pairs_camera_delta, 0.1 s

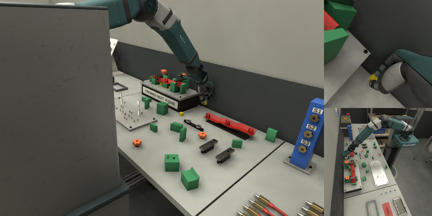R 219 -36 1056, 4 89 45, 73 -33 60, 4, tips 15 33 124, 16 60 125, 7 45 64. Base. Camera 445, 3 -91 -42

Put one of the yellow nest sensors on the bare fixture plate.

position x=+0 y=-18 z=-9 rotation rx=+0.0 ry=-0.1 rz=+0.1 grip=-4 thumb thumb_x=+1 thumb_y=+10 thumb_z=-3 index index_x=+1 index_y=-10 index_z=-3 middle middle_x=+0 middle_y=+0 middle_z=+0
